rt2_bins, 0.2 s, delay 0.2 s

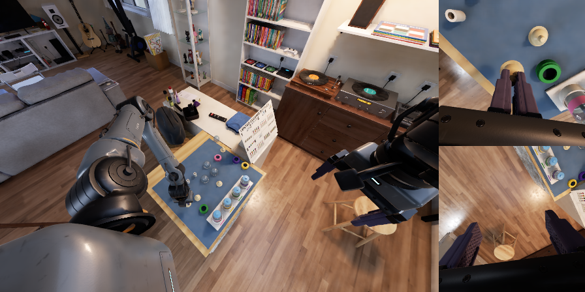R 461 47 1424, 0 0 -100, 0 100 0, 94. L 119 346 888, 0 -1 -100, 92 -40 0, 10. Base. Camera 191 66 1737, 25 53 -81, 91 -42 0

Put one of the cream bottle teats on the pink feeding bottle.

0 128 128 128 128 128 128 0 153 104 143 128 128 128 239 128 128 128
